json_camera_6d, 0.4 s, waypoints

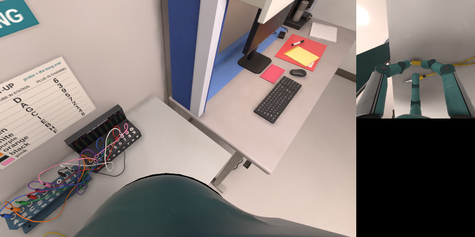R -281 561 555, 0 56 83, -39 -76 52, 28, tips 0 -22 153, 19 11 152, -19 11 153. Base. Camera 1689, 0 -56 -83
{"arm": {"position": [-0.281, 0.561, 0.555], "rotation": [-0.921, 0.320, -0.222, -0.389, -0.763, 0.516], "gripper": 0.028, "thumb": [0.000, -0.022, 0.153], "index": [0.019, 0.011, 0.152], "middle": [-0.019, 0.011, 0.153]}, "base": [0.000, 0.000, 0.000]}

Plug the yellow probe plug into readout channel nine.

{"arm": {"position": [-0.281, 0.559, 0.557], "rotation": [-0.921, 0.319, -0.222, -0.388, -0.764, 0.516], "gripper": 0.028, "thumb": [0.000, -0.020, 0.152], "index": [0.019, 0.011, 0.152], "middle": [-0.020, 0.012, 0.153]}, "base": [0.000, 0.000, 0.000]}
